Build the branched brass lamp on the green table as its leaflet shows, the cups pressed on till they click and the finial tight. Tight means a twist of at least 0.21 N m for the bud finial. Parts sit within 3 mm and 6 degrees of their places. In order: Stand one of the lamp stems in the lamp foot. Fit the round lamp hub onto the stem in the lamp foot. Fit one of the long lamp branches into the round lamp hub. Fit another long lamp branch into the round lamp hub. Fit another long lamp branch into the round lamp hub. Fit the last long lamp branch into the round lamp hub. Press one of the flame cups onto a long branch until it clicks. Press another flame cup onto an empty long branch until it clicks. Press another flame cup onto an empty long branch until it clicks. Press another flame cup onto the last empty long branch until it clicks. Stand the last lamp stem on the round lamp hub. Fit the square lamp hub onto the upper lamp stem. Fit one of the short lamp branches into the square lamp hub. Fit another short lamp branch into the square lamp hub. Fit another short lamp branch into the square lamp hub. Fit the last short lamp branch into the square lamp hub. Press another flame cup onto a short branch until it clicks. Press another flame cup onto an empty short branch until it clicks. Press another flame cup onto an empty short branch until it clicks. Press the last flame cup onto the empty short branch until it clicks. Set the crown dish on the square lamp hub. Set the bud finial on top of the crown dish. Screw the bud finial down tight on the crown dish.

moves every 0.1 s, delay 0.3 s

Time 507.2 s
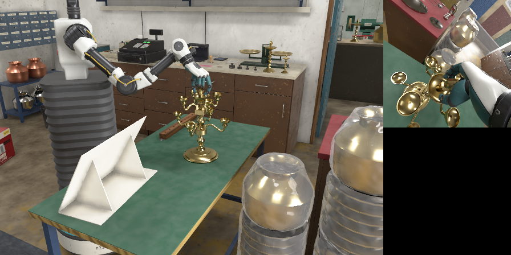C521 R510600619500600499595500470045t515517624i524576626m506576625r490540566l479540559e420596629

R499498501502450500500
R499497500502451500500
R499497500501453500500
R499497501501457500500
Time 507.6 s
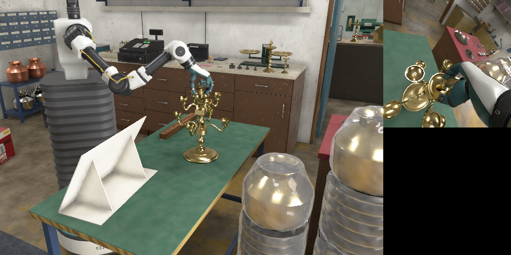C521 R509600619499600499594501534045t515517624i524576626m506576625r490540566l479540559e418590617

R499497501501464500500
R498497501501474500500
R497498501500486500500
hold
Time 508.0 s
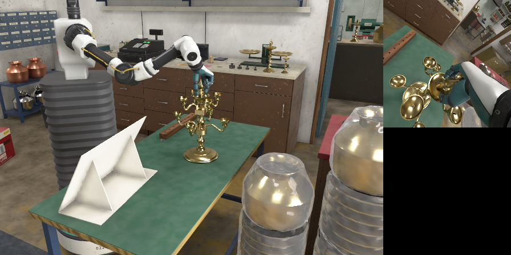C521 R510600619500600500548500588045t515517624i524576626m506576625r490540566l479540559e429575619

hold
hold
Rt500505500i500494500m500495500
hold
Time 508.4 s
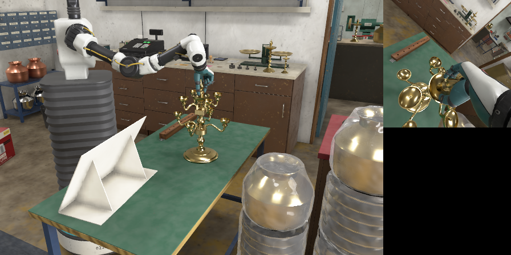C521 R510600619499600500536500593045t515517624i524576626m506576625r490540566l479540559e432571620

Ri500494500m500495500
Rt500504500i500494500m500495500
Rt500504500i500494500m500495500
Rt500504500i500493500m500495500
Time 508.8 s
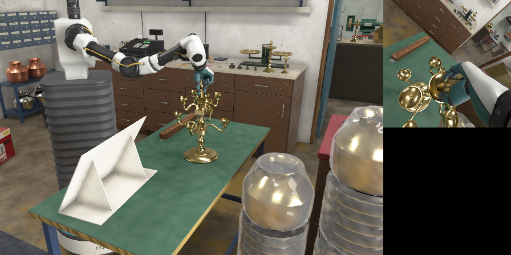C521 R510600619499600500536500593035t515521624i524570626m506572625r490540566l479540559e432571621

Rt500504500i499498500m500494500
Rt500504500i499499499m500494500
R498498500t500504500m500500499
Rt500501500i500497499m500498499
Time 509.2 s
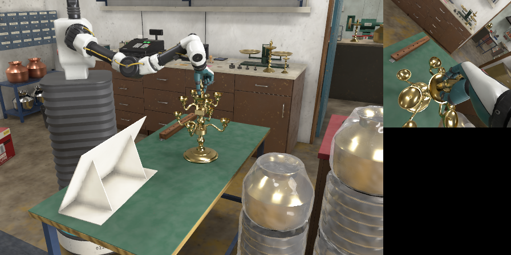C521 R510600619499600500536500593027t515525624i524566626m506567626r490540566l479540559e432571621

Rt501505499i500494499m500495498
Rt501508498i499492499m500492498r500500497l500500498
Rt501510497i499491498m500491497
Rt501511497r500500497l501500497
Rr500500497
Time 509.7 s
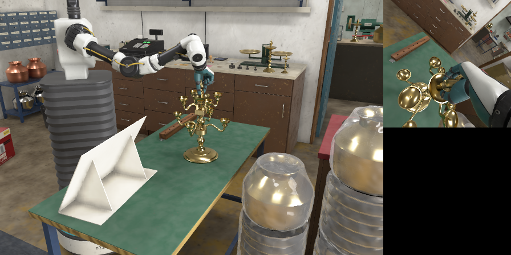C521 R510600619499600500536500593023t515527624i524566626m506566626r490540566l479540559e432571621

Rl501501498
R498498500500501500500r500500497l500500498
R498498500500510500500
R497498500500520499500r500501497l500500498
R497498500499531499500
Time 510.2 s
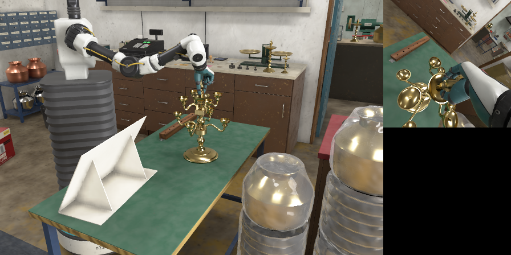C521 R510600619499600500536500593022t515528624i524565626m507564626r490540561l479540556e432571621

R498498500499540500500
R498498500500546500500t506510498r500501498l500501498
R498498500500549500500
R499498499500551500500
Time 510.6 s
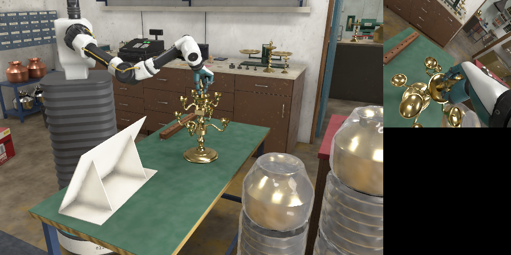C521 R510600619500600500565500576022t511528624i525564626m507565626r490541558l479540553e423582615

R500498498500553500500m499489496r500501499l500501499
R499498498499553500500
R499498498499553500500
R498499501499553500500t505511497m499494498r499501500
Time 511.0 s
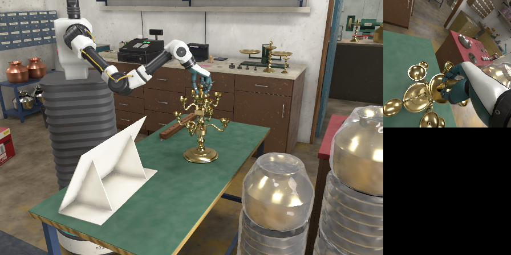C521 R510600620499600501599501515021t513528624i525563625m507566626r490541557l478541551e418593620

R498498503499553500500
R499498505499552500500t508512497i498491498m500501501
R501498505499551501500
R501498504499548501500
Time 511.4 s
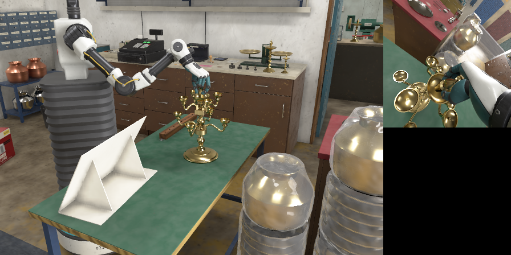C521 R509600618500600501586501449019t512528624i525564626m506559623r490542556l478542551e422595634

R500498503499546500500t511511497m500498499
R501498502499537500500
R502498502500526500500t513510498m500498499
R503498503500515499500
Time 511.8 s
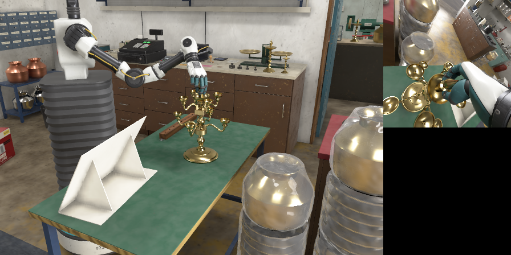C521 R509600619499600501530501404019t509529623i525564626m506561625r489543556l478542551e431588649

Rt509510498i499492498m500496499
hold
hold
Rt510509499
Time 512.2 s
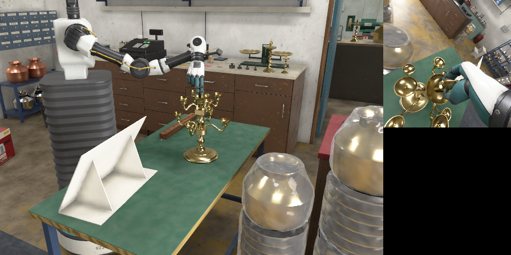C521 R508600619500600500489500401015t506531623i524563626m506559624r489543556l478542551e436578653

Rt510504500i499498499m500503500r500500502l500499501
Rt510494501i500507499m500512501r501497504l501498505
Rt509487502i501513500m500517502r501498508l501497506
Rt510486502i500513500m500515501l501498507
Rt505489501i499509500r500500505
Rt502496500l500500502
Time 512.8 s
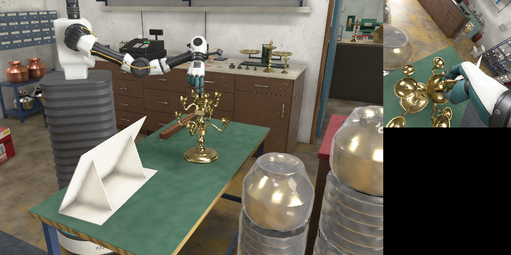C521 R508600619500600500488500401017t505530623i525564626m506561624r490542558l478541552e436578653

R497497500t500499500i499500500r500500502l500500501
Rt499501500
hold
R499498501500498500500
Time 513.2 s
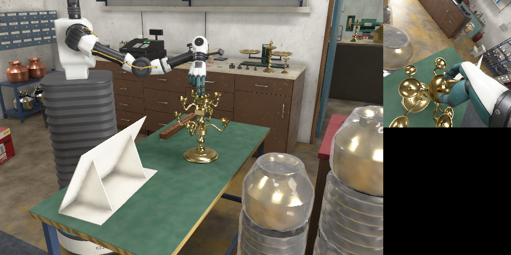C521 R510600619500600500489500401046t516516625i524577625m506576625r490540565l479539559e437577653

R499498501500491500500
R499499501500482500500
R498499501500471500500
R499498501500462500500
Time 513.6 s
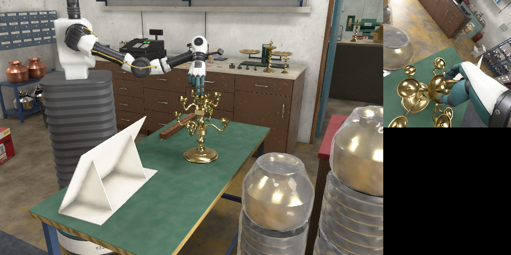C521 R510599619500600500490500401044t515517625i524576626m506576625r490540566l479539559e436578653

R499498501500459500500
R499498502500460500500
R499498502500467500500
R499497501500475499500
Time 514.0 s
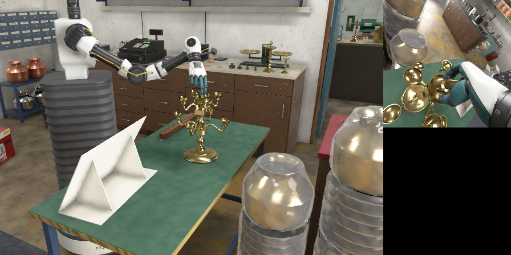C521 R510600619500600500529500404044t515517625i524576626m506576625r490540566l479539559e431587650

R499498501501486499500
hold
R499498501500500500500
hold
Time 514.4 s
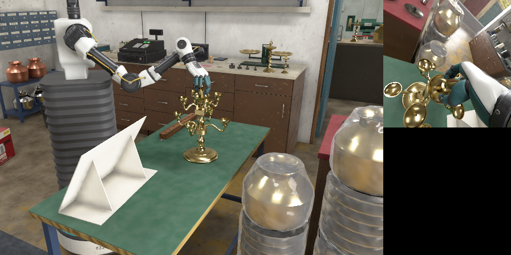C521 R510600619500600500573500431044t515517625i524576626m506576625r490540566l479539559e424595640

hold
Rt500505500i500494500m500495500
hold
Rt500505500i500494500m500495500
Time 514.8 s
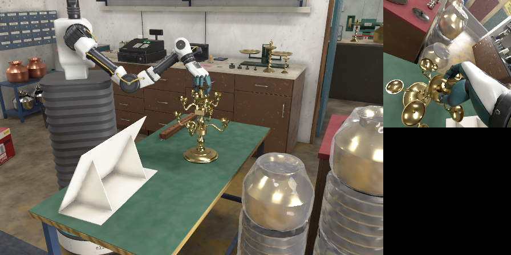C521 R510600620500600500574500433044t515517625i524576626m506576625r490540566l479539559e424594640

Rt500505500i500494500m500495500
Rt500504500i500494500m500495500
Rt500505500i500494500m500495500
Rt500505500i500494500m500495500
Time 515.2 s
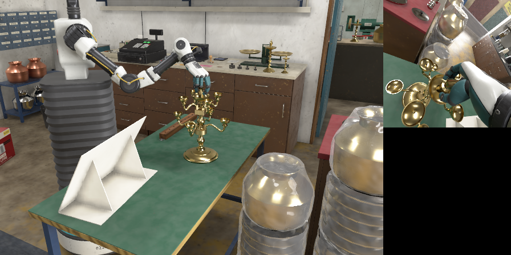C521 R510600620500600500574500432034t515522625i524570626m506571625r490540566l479539559e424594640

Rt500502500i500499500m500495500
Rt500500499m500495500
Rt500509498i499493498m500497499
Rt502527491i498484495m499490495r500500497l500501498
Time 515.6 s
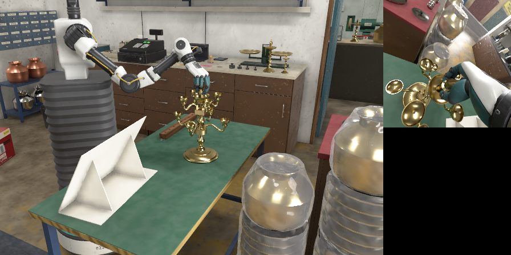C521 R510600619500600500574500432024t515526625i524564626m506565625r490540566l479539559e424594640

Rt503535487i497481493m499486493l501500497
Rt504534487l501501497
Ri497482493r500500497l501501497
Ri497481493
Rr499500497l500500498
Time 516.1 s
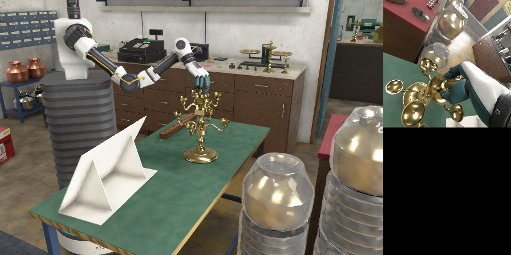C521 R510600620500600500574500432020t514528624i524563626m505563625r491540564l479539557e424595640

R499498501500501500500r499500497l500500498
R499498501500508500500
R499498501500516500500r500501497l500501498
R499498501500521500500t506534486i497480493m500486494l500501498
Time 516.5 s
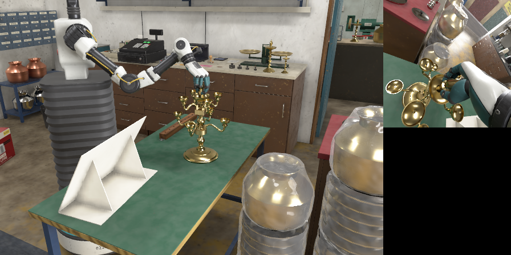C521 R510600620500600500574500432020t514528624i524563626m505563625r490540561l479540555e424595640

R499498500500522500500t508538483i497479492m500483492r500501498
R498498500499523500500t511542479i496478490m499481490r500501498l500501499
R498498500499523500500t514544477i495478490m499479489l500501499
R498498500500523500500r500501499
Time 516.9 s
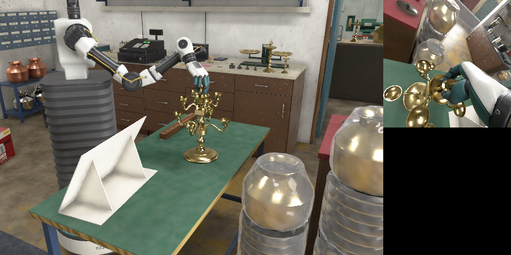C521 R510600620500600501556500417020t510528624i524561626m506564625r490541558l478541552e428591646

R497497499500523501500t518543477r500501499
R497497500500522501500
R497498501500520500500t521544477m495479489
R497497501500513500500
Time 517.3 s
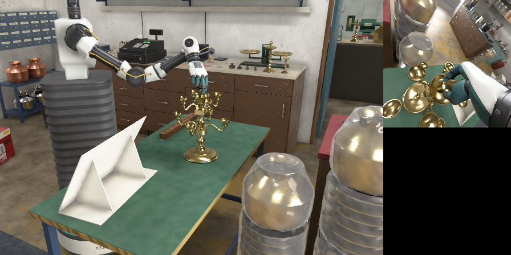C521 R510600619500600500526500403019t505528623i521561625m510563625r490542556l478542551e432586651

hold
Rt521545476m501480490
R497498501500501500500i500476490m502482491
hold
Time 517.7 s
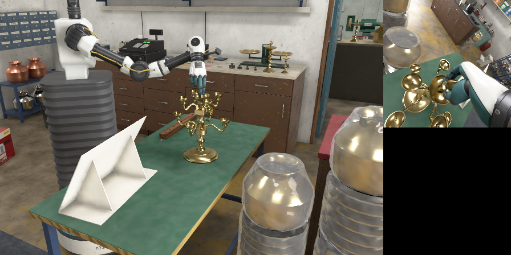C521 R510600619500600500504500400019t507528623i520562625m503563624r490543556l478542551e435581652

Rt519545476m500481490
hold
R502498500i493474488m501485492
Rt511534486i494480492m499488494
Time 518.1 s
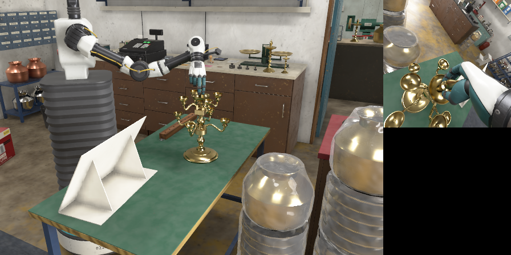C521 R509600619500600500503500400017t512529624i526562626m504560624r490543556l478542551e434581652

Rt503513497i497493498m499496498
Rt499499500i499502500m500501500
Rt500497500i499504500m500504500
Rt501496499i500506500m500505500
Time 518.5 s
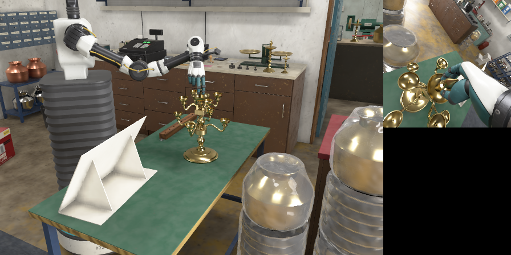C521 R509600619499600500502500400018t514528624i528562626m506560624r490543556l478542551e435581652

Rt503488500i498515500m500517501r500500503l501498503
Rt503489500i498511500m501518501r500499503l500499503
Rt502493500i497507499m501511501r500498507l501498506
Rt501500500m501501500r500499504l500499503
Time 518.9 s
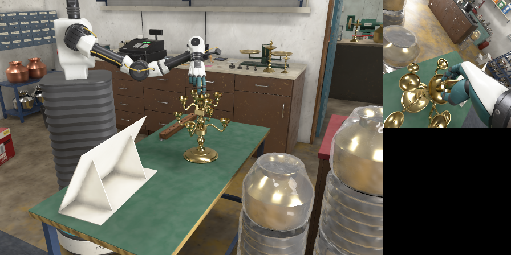C521 R510600619500600500502500400028t513523624i527567626m506565624r490543556l478542551e435581652

Rr500499503
Rr500500502l500499503
Rl501499503
R499498500500499500500r500500502
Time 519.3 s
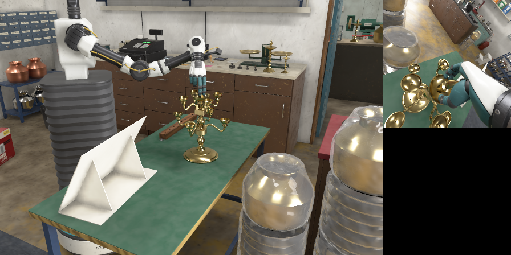C521 R510600619500600500502500400048t515515624i524577625m506579625r490541562l479540556e435581652

R499498501500492500500r500500502
R498498501500484500500
R498498501500475500500r500500502
R498498501500469499500
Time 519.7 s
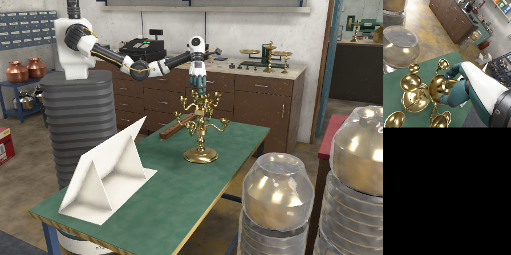C521 R510600619500600500503500400045t515517624i524577625m507577625r490541564l479539559e435581652

R498498501500465499500i500499500
R498498501500466500500
R499498501500472500500
R499498502500479500500
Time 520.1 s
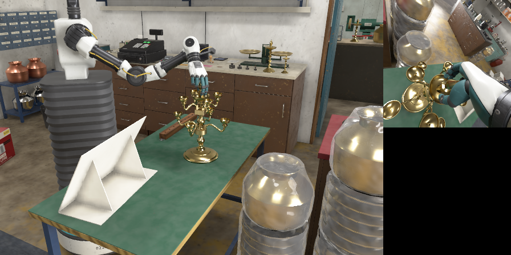C521 R510600619500600500536500407045t515517624i524577625m507577625r490541566l479539559e430589649

R498498502500489500500
hold
R499498501
R499498500
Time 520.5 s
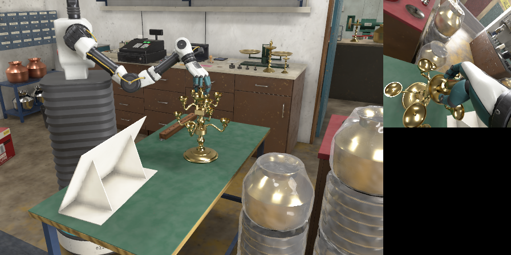C521 R510600620500600500573500432045t515517624i524576625m507577625r490541566l479539559e425594641

hold
hold
Rt500505500i500496500m500496500
hold
